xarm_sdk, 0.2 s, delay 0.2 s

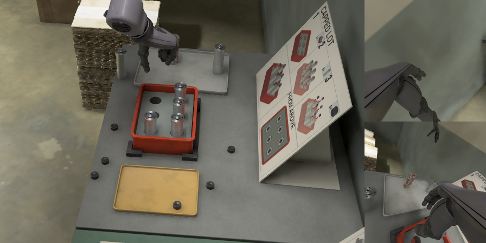R 351 -329 945, 0 0 -100, 58 82 0, 46, tips 15 16 125, 23 77 125, 5 77 125, -11 40 63, -27 38 57. L 592 425 1035, 0 0 -100, -100 0 0, 96, tips 15 12 123, 26 -105 124, 5 -106 125, -16 -106 122, -40 -102 103. Base. Camera 647 -1364 1751, -15 71 -69, 97 24 4
right.set_servo_cartesian([351.3, -329.2, 944.6, -179.9, 0.2, 144.7])
right.set_gripper_position(407)
right.move_thumb(15.2, 16.3, 124.5)
right.move_index(23.2, 77.2, 125.4)
right.move_middle(5.0, 77.5, 125.2)
right.move_ring(-11.4, 40.3, 63.4)
right.move_little(-27.1, 37.7, 57.0)
left.set_servo_cartesian([592.4, 424.7, 1035.5, 180.0, -0.1, -90.0])
left.set_gripper_position(850)
left.move_thumb(15.0, 12.0, 123.1)
left.move_index(25.9, -105.4, 124.4)
left.move_middle(5.0, -106.2, 125.3)
left.move_ring(-16.1, -106.3, 121.7)
left.move_little(-39.7, -102.0, 103.2)
base.move(0.0, 0.0, 0.0)

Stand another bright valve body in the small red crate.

right.set_servo_cartesian([260.0, -281.6, 943.9, -180.0, -0.1, 149.2])
right.set_gripper_position(415)
right.move_thumb(15.4, 16.1, 124.5)
right.move_index(23.3, 77.6, 125.3)
right.move_middle(5.0, 77.8, 125.1)
right.move_ring(-11.5, 39.6, 65.3)
right.move_little(-27.2, 38.0, 59.4)
left.set_servo_cartesian([592.4, 424.8, 1035.6, 180.0, 0.0, -90.0])
base.move(0.0, -0.2, 0.0)
